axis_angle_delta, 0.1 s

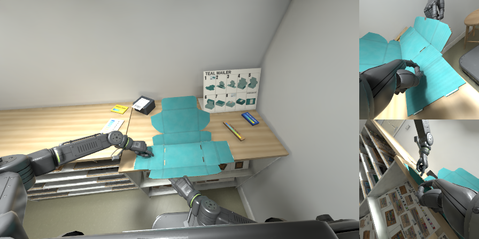R 277 -1 863, 32 23 -92, 74 55 39, 0, tips 28 65 79, 24 89 103, 4 33 54, -9 32 49, -18 32 46. L 445 184 868, 0 -3 -100, -8 100 -3, 0, tips 28 -66 80, 24 -92 102, 5 -34 54, -8 -31 49, -18 -32 45. Base. Head -3 48. Camera 129 -4 1511, 67 -3 -74, -5 -100 0

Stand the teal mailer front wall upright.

right position: 1.1 0.0 1.7; rotation: 0.03 0.74 0.67 0.7; thumb: 0.0 0.0 0.0; index: 0.0 0.4 -0.1; middle: 0.0 0.0 0.0; ring: 0.0 0.1 0.0; little: 0.1 0.0 0.0
left position: -0.1 0.2 -0.6; rotation: 0.99 0.00 -0.14 1.7; thumb: 0.0 0.0 0.0; index: -0.1 1.4 0.3; middle: 0.0 0.0 0.0; ring: 0.0 0.0 0.0; little: 0.0 0.0 0.0
base: 0.0 0.0 0.0
head: -0.2 0.0
